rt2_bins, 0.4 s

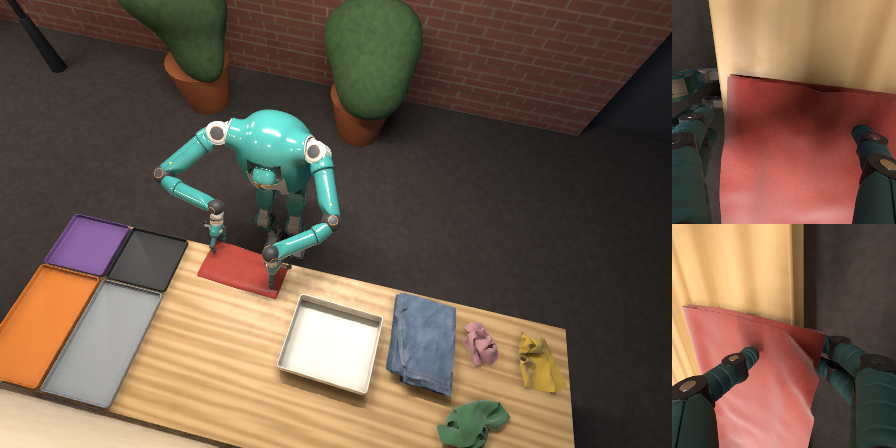R 467 -161 812, 45 0 -89, -89 1 -45, 46, tips 0 -33 145, 12 31 147, -12 30 147. L 528 156 819, -4 0 -100, 100 -1 -4, 126, tips 0 75 145, 12 -74 147, -12 -74 147. Base. Camera 1114 493 2483, -48 -6 -87, -22 97 5

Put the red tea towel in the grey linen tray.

0 129 128 140 128 128 128 162 128 128 128 128 128 128 128 128 128 128 128 128 128 128 128 0 128 128 129 128 128 128 128 128 128 128 128 128
